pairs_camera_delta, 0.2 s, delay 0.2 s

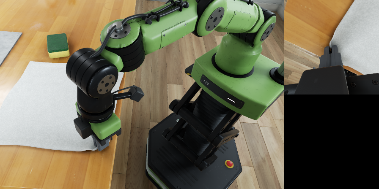R -97 114 538, -7 67 74, -64 -60 48, 4. Camera 1410, 7 -67 -74

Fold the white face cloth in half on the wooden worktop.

position x=-48 y=-57 z=+18 rotation rx=-2.3 ry=+9.6 rz=+12.5 grip=+2
